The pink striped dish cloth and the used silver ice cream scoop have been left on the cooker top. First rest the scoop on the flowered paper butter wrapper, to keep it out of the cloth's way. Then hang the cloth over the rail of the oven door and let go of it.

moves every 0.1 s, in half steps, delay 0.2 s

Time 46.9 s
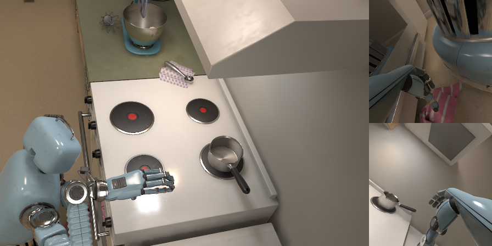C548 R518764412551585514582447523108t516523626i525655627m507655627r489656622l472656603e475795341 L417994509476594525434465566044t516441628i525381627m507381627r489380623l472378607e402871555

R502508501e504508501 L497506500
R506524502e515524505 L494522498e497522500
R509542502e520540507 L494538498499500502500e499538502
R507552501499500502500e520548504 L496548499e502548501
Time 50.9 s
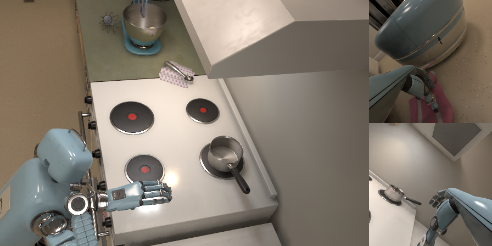C548 R518781412551585514582447522108t516523626i525655627m507655627r489656622l472656603e485812344 L418999513504596526513474596048t516443628i525379627m507379627r489378623l472376607e432906536

Le484516476
L500504500
hold
hold
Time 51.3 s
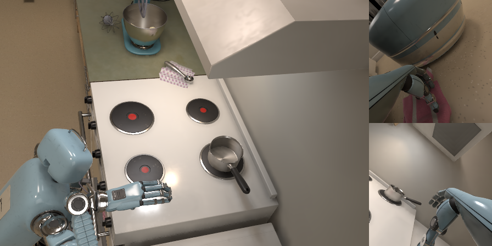C548 R518781412551585514582447522108t516523626i525655627m507655627r489656622l472656603e485812345 L418999513504597526514474596048t516443628i525379627m507379627r489378623l472376607e427912528

hold
hold
L500504500
L500508500
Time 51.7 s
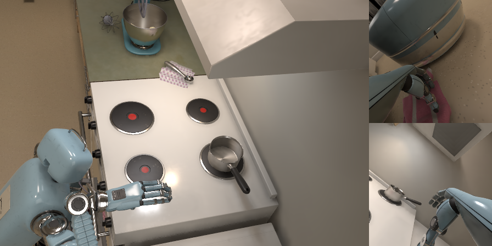C548 R518781412551585514582447522108t516523626i525655627m507655627r489656622l472656603e485812344 L418999513504596526513474596048t516443628i525379627m507379627r489378623l472376607e427912528

hold
hold
hold
hold
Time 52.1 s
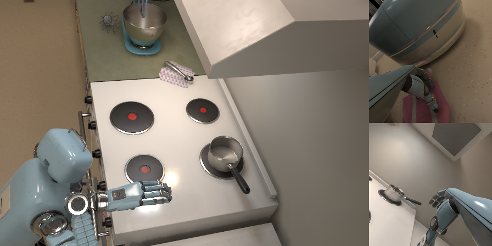C548 R518781412551585514582447522108t516523626i525655627m507655627r489656622l472656603e485812344 L418999513504597526513474596047t516443628i525380627m507380627r489378623l472376607e425913526

L500506500
L500510500
hold
hold
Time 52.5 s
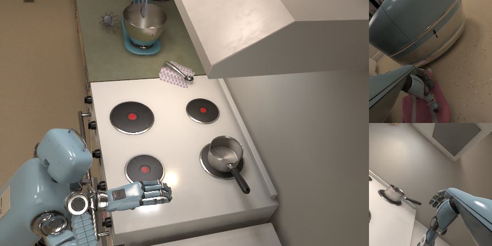C548 R518781412551585514582447522108t516523626i525655627m507655627r489656622l472656603e485812344 L418999513504597525513474596046t516443628i525381627m507380626r489378623l472376607e425914525

Li500497502m500497502
hold
Lt500495500i500504502m500504502r500505500l500504500
Li500505501
Lm500505501r500505500l500504500
Lt500497499i500505500m500505500r500505500l500504500
